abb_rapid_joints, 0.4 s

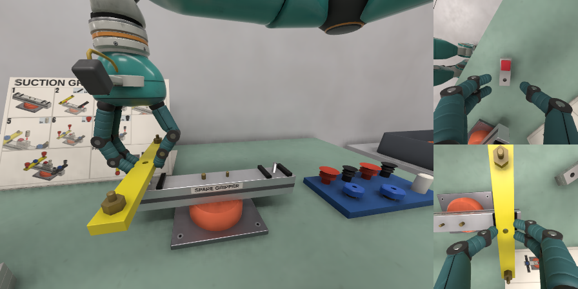R joints 94 37 -72 96 92 -90 3, 433 -18 123, 0 0 -100, 25 97 0, 24, tips 0 -21 145, 12 20 146, -12 20 146. L joints 83 65 -69 121 -89 87 92, 381 179 102, 0 0 -100, 95 32 0, 48, tips 0 33 146, 12 -32 147, -12 -32 147. Torso joints 482. Base. Head -24 20. Camera 193 -38 228, 86 -38 -34, -41 -91 0
T_ROB_R: MoveAbsJ [94.4,36.6,-71.9,95.8,91.9,-90.5,3.3], vmax, fine, tool0;
T_ROB_R: g_MoveTo 24.0;
T_ROB_R: Set_thumb [0.0,-21.2,144.7];
T_ROB_R: Set_index [11.5,19.9,145.8];
T_ROB_R: Set_middle [-11.5,19.8,145.9];
T_ROB_L: MoveAbsJ [82.8,65.3,-69.5,121.2,-89.5,86.8,92.1], vmax, fine, tool0;
T_ROB_L: g_MoveTo 47.8;
T_ROB_L: Set_thumb [0.0,32.9,145.6];
T_ROB_L: Set_index [11.5,-32.0,146.7];
T_ROB_L: Set_middle [-11.5,-32.0,146.7];
Set_torso [481.8];
Set_base [0.0,0.0,0.0];
Set_head [-24.1,20.1];

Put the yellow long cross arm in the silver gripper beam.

T_ROB_R: MoveAbsJ [93.9,36.6,-72.2,96.4,91.4,-90.1,3.8], vmax, fine, tool0;
T_ROB_R: g_MoveTo 9.2;
T_ROB_R: Set_thumb [0.0,1.2,135.5];
T_ROB_R: Set_index [11.5,1.3,138.9];
T_ROB_R: Set_middle [-11.5,1.3,138.2];
T_ROB_L: g_MoveTo 48.5;
T_ROB_L: Set_thumb [0.0,33.3,145.9];
T_ROB_L: Set_index [11.5,-32.4,146.8];
T_ROB_L: Set_middle [-11.5,-32.4,146.8];
Set_base [0.0,-0.2,0.0];
